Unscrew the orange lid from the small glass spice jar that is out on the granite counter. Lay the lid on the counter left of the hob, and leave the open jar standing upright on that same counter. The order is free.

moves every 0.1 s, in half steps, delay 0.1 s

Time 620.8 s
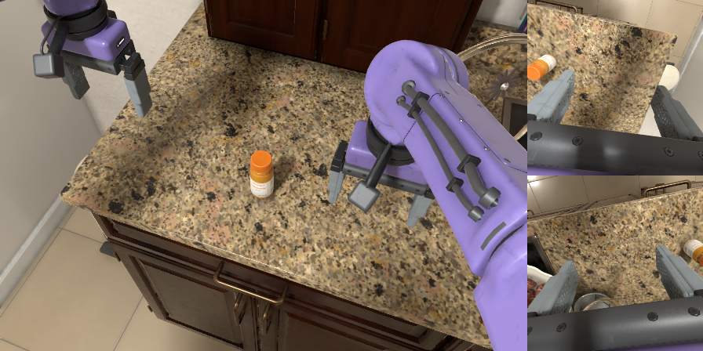C555 R535636327500600500406500534094e537559246 L444624364500600500406500535094e398559294

hold
R497502501499502502500 L500500500500528500500
R495506503500506506500 L500500500500572500500
R488514504497514514500 L500500500500616500500
R480524508497524522500 L500500500500642500500
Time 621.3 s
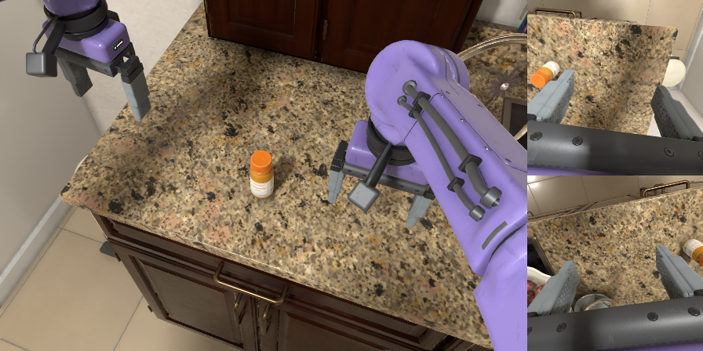C555 R534637327497600500407498537094e537560246 L444624364500600500418500558094e395561296

R475532513494532530500 L500500500500654500500e447536539
R472538516495536534500 L500500500500656500500
R469540517494538538500 L500500500500658500500
R469540517496540539500 L499500502500656500500
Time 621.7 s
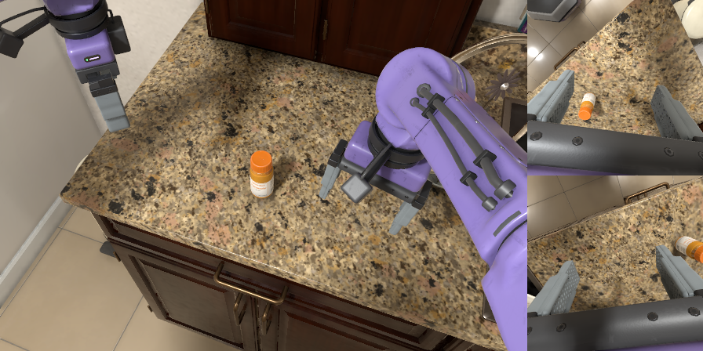C555 R530642329481598499416485552094e541563249 L444624364500600500485500599094e388566301

R468538519496540539500 L500500500500658500500e462546538
R470536520496542539500 L500498500500656500500
R470536520496542539500 L502498501500632500500
R470534520496540539500 L510500501500592500500
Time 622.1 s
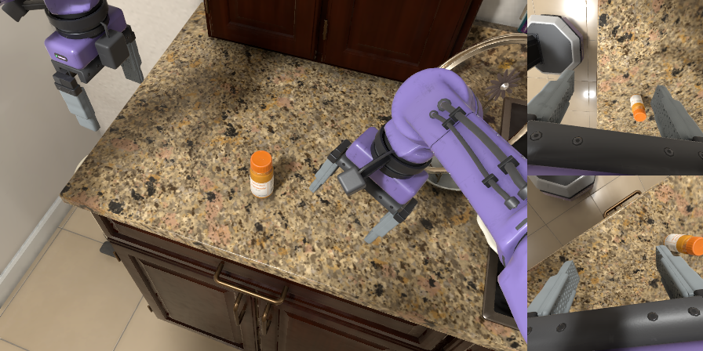C555 R526648332462593502433471569094e546567252 L444624364500600500560500580094e383572307

R468534519494540538500 L525504502500558500500
R468534519494540538500 L542506499500542500500
R470534520495540540500 L557510500500540500500
R472534522495540540500 L565514502500542500500
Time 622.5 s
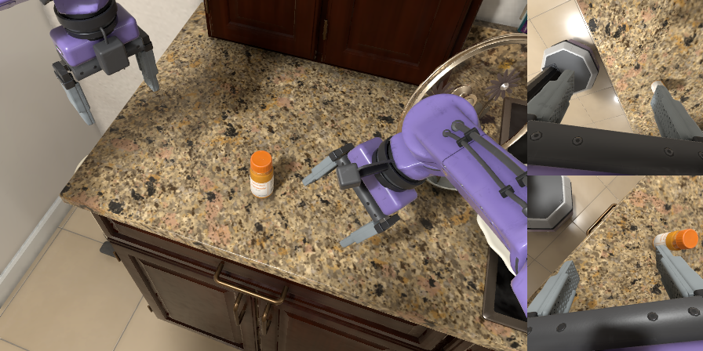C555 R521653335446584509456463582094e551572254 L449625364500600500581501559094e385574310

R473534523496542539500 L568516504501544498500
R473532525496542539500 L570518504501546498500
R471534524494542538500 L570520504501546498500
R472532527496540539500 L570522504500546500500
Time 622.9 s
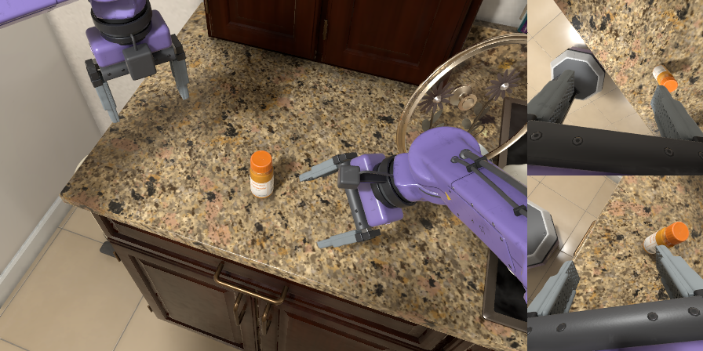C555 R517658338433572520482459589094e557578254 L459627365500600500592500538094e393577313

R475534525496540539500 L570524506500546500500e555534525
R477534526496540539500 L570528506500548500500e556534523
R479534527496542539500 L567532507501548498500
R477532526494540538500 L565534507501546498500
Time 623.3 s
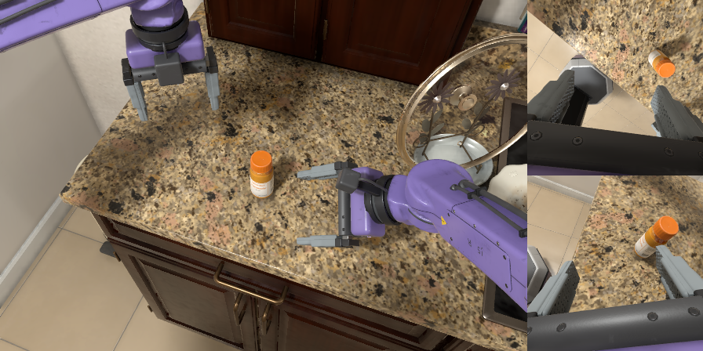C555 R513663342426558533509461592094e563585255 L470631366499600499599501514094e402582316

R477532526494540538500 L563534506501546498500
R479532527496540539500 L562534504501546498500
R479532527496542539500 L560536503500546500500
R480532527496542539500 L560540503502546501500
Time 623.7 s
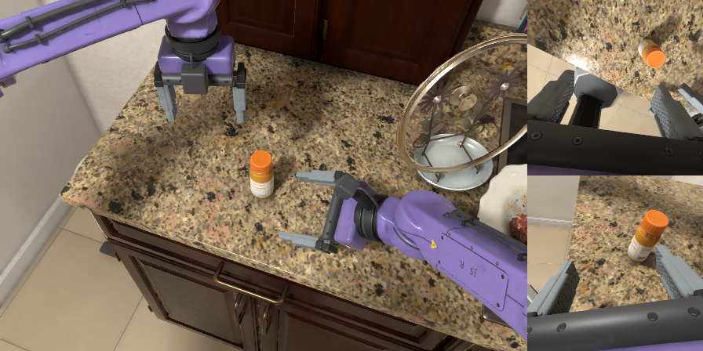C555 R509668346424544547535468588094e569595255 L479637366500600499600500490094e410586319

R480530527496542539500 L558546502500546500500
R480530529495540540500 L556548502501546498500
R482530530495540540500 L550554502501546498500
R482532530496540539500 L546556502501548498500
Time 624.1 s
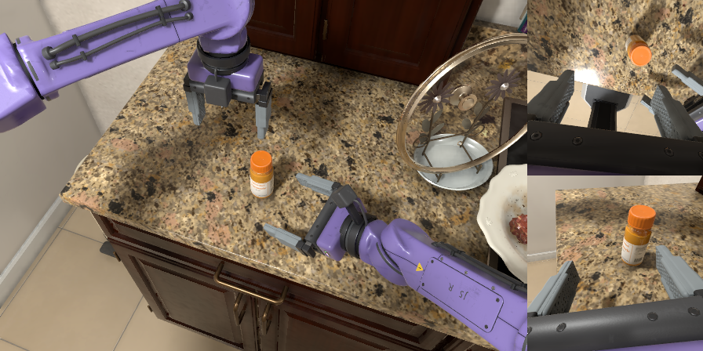C555 R506673351427531561558480579094e575610253 L487643367500600499594500467094e418592320

R484530528494540536500 L539558502501546498500
R487526527495538534500 L534556501500542500500
R490522524495530528500 L526546498500534500500
R496516518498524520500 L517536499502524501500
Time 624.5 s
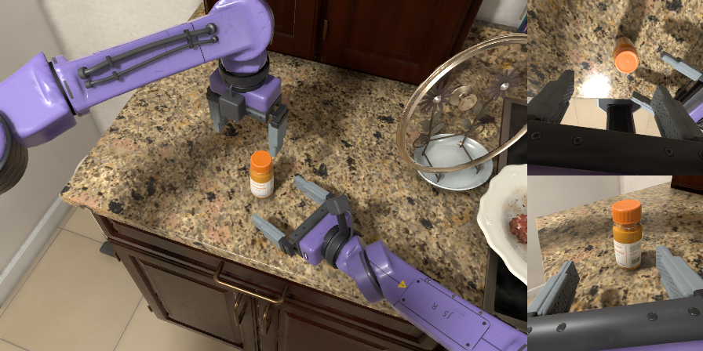C555 R503677355436521574575495566094e577628250 L493652367499600499584500446094e424598320

R498510512500514513500 L511522499503516499500
hold
R499500502501504504500
L500502500
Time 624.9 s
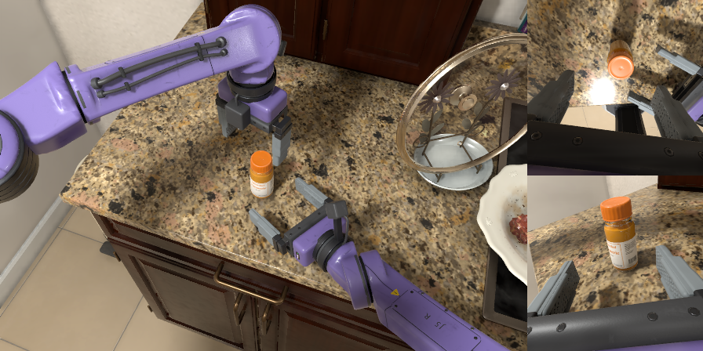C555 R503678356439517578579500562094e577636248 L494655367500600500581500441094e424600320

R500500500
R500500500500500500500
hold
hold
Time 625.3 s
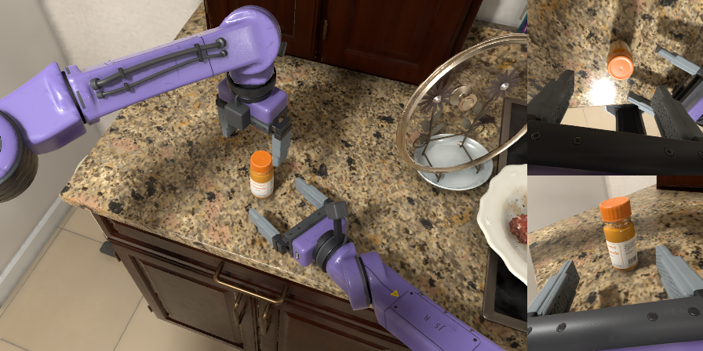C555 R503678356440517578579500561094e577636248 L494655367500600500580500441094e424600320

R499500502 L500500500
R498502512 L506508500
R496506526 L512518502
R483508545 L516538503e520532502
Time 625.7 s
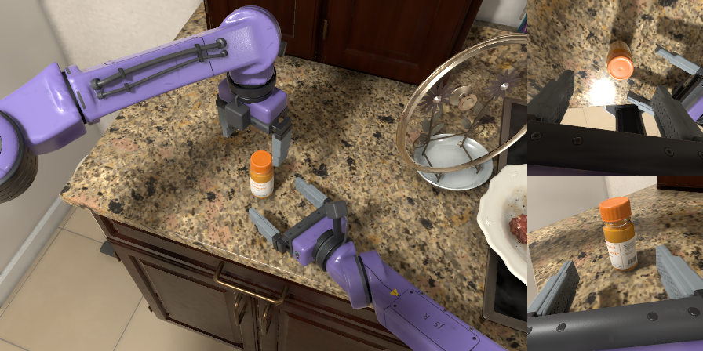C555 R503679358440517578579500561094e576636249 L495656367500600500581500441094e425600320

R472512560500500500488 L515556505500500500486e518538504
R464510564 L511564506
R462508559500500500489 L505564504500500500486
R468502546 L501550503
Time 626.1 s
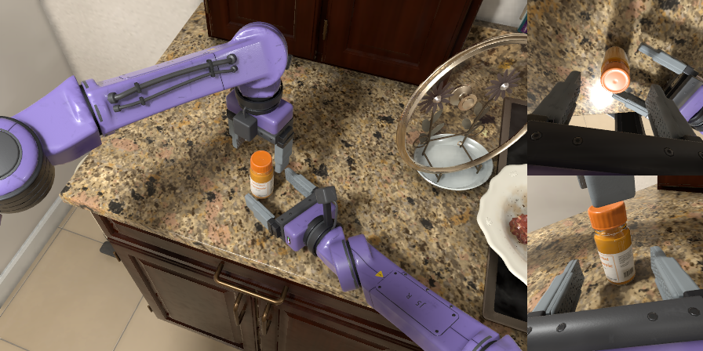C555 R498680366439517578579500562071e570636258 L497664368500600500581500441066e427606321

R475500532 L500536500
L501522498
hold
hold
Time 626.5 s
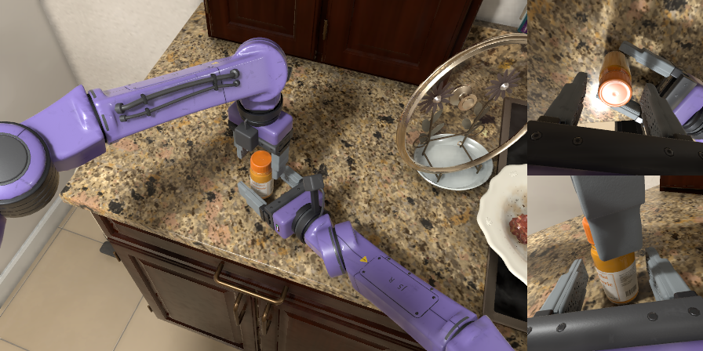C555 R495680370439517578579500562071e567637261 L497669368500600500581500441066e428608321

R499500502500502500460
R500500500500500500460
R500500500500500500460
R500500500500500500460
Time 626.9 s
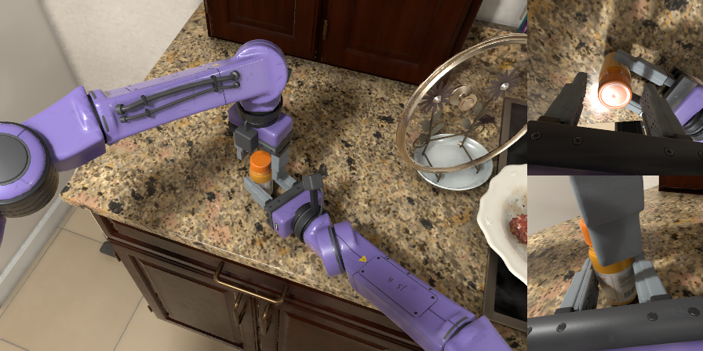C555 R495680370440517578579500561042e567637261 L497669368500600500581500441066e427608321

R500500500500500500490
R500500500500500500490
R500500500500500500490
hold
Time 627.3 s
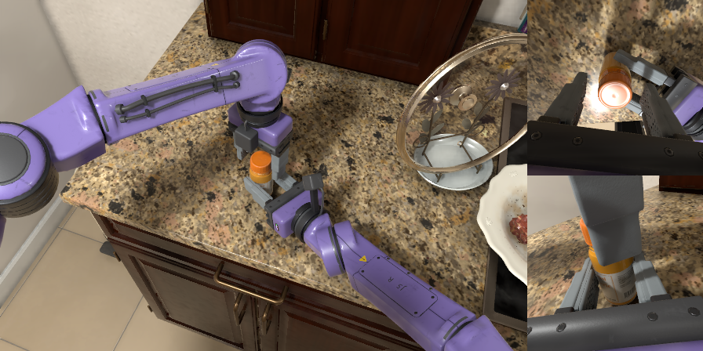C555 R495680371440517578579500561042e567637261 L497669368500600500581500441066e427608321

hold
hold
hold
L500500500500500500460
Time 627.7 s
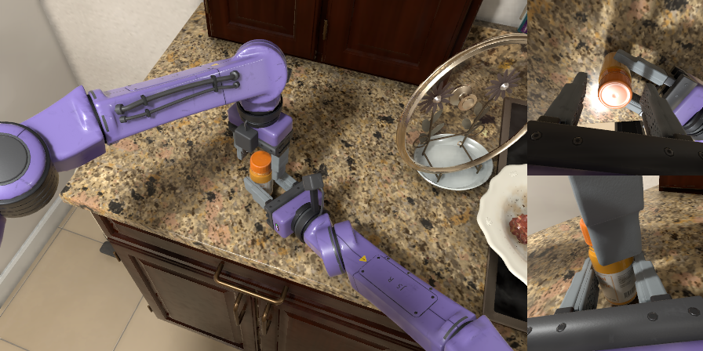C555 R495680371440517578579500561042e567637261 L497669368500600500581500441066e427608321

L500500500500500500460
L500500500500500500460
L500500500500500500461
hold
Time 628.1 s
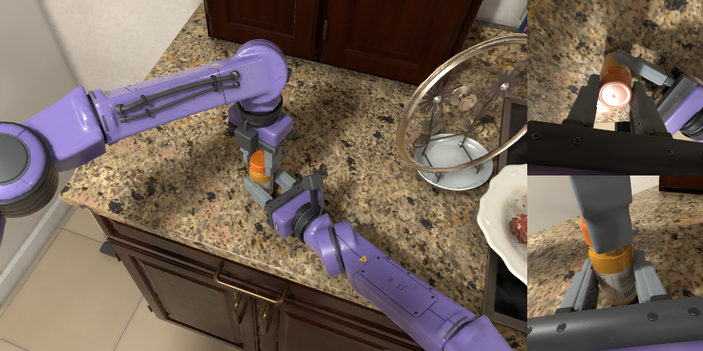C555 R495680371440517578579500561042e567637261 L497669368500600500581500441038e427608321

hold
L500500500500486500500
L500498500500464500500
L500498500500428500500
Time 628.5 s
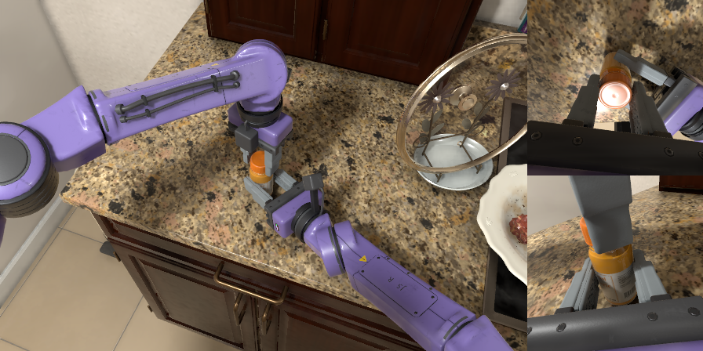C555 R495680370439517577578500562042e567636262 L497669368500600500583500444038e428607321

L501498503500390500500
L501498503500362500500
L501498503500346500500e509484490
L502498501500340500500
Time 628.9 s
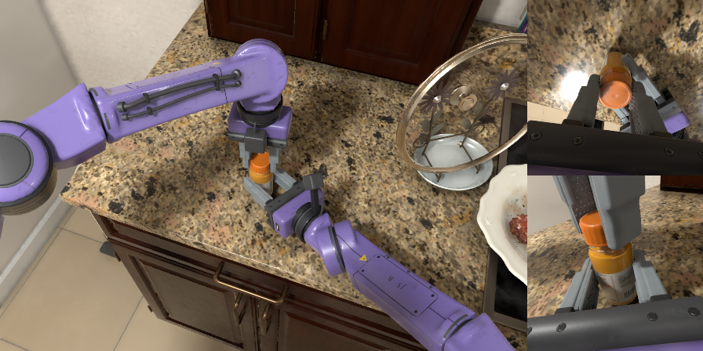C555 R495680371439517578579500561042e567637262 L497669368500600500600500501038e429605320

L500498500500340500500
L500498500500340500500
L500498500500340500500
L500498500500340500500
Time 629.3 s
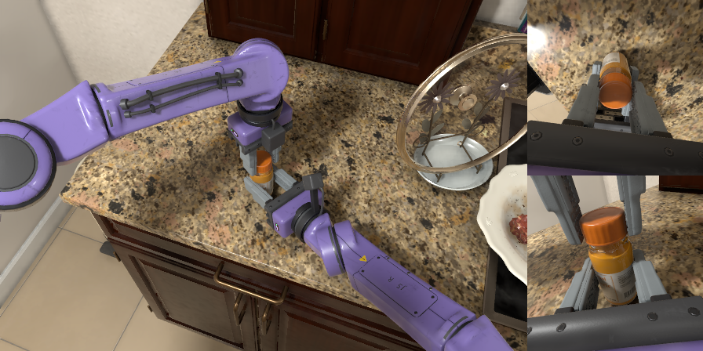C555 R495680371440517578579500561042e567637261 L497669368500600500567500574038e431602318

L500498500500340500500e510482489
L500498500500340500500
L500498500500340500500
L500498500500340500500
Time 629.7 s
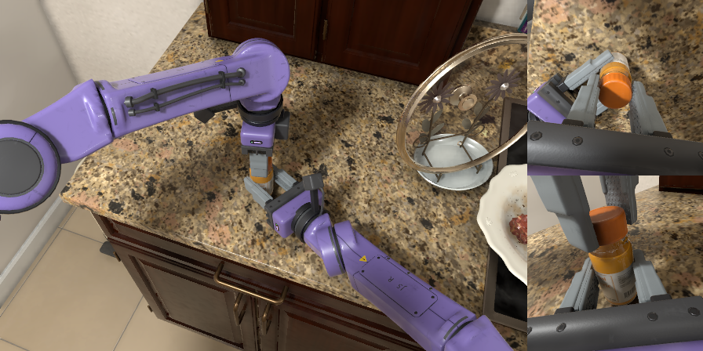C555 R495680371440517578579500561042e567637261 L497669369500600500491500600038e432599316

L500498500500340500500
L502498501500340500500
L502498501500340500500e515488486
L502498501500340500500
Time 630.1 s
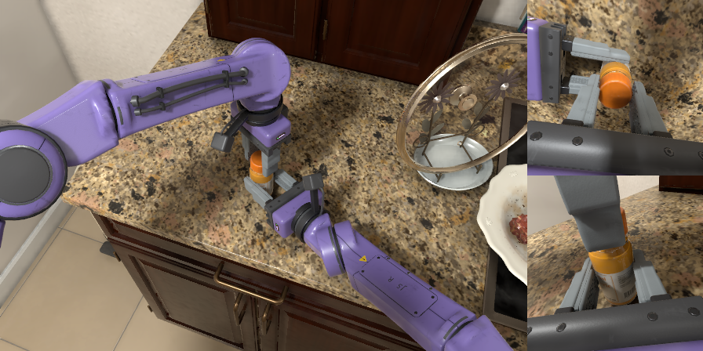C555 R495680371440517578579500561042e567637261 L497669369500600500421500561038e435597314

L502498501502340501500
L500498500502340501500
L500498500500340500500
L500498500500342500500
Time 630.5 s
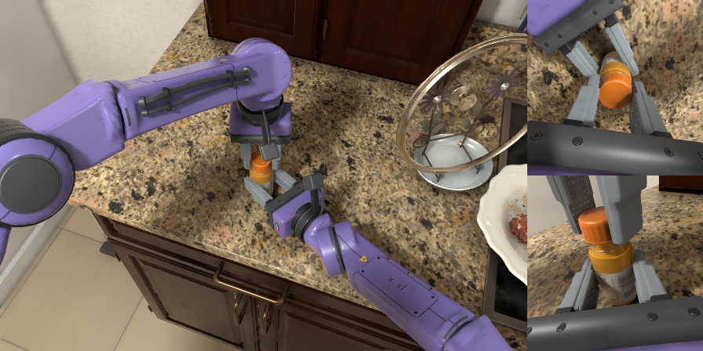C555 R495680371440517578579500561042e567637261 L496668369500600500402500483038e438595312

L500498500500342500500
L500496500500342500500
L500496500500340500500e515494486
L500496500502344501500
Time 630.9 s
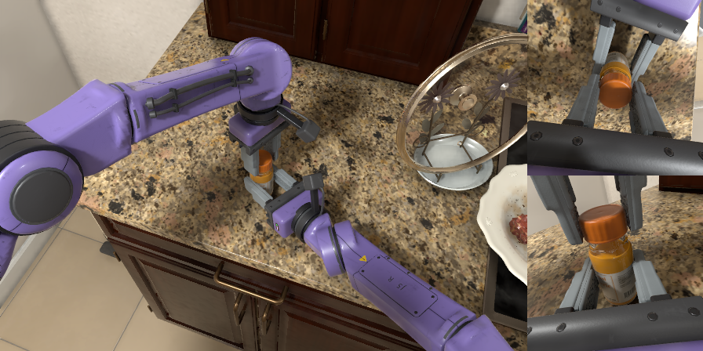C555 R495680371440517578579500561042e567637261 L496668368500600500445500416038e441594309

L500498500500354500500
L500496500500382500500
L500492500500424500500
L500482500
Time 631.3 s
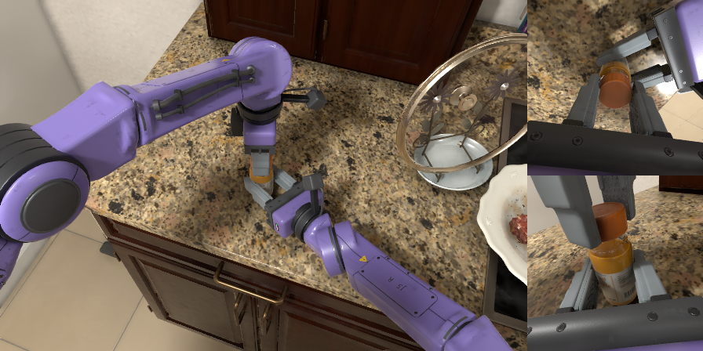C555 R495680371440517578579500561042e567637261 L497668368500600500509500400038e443593307

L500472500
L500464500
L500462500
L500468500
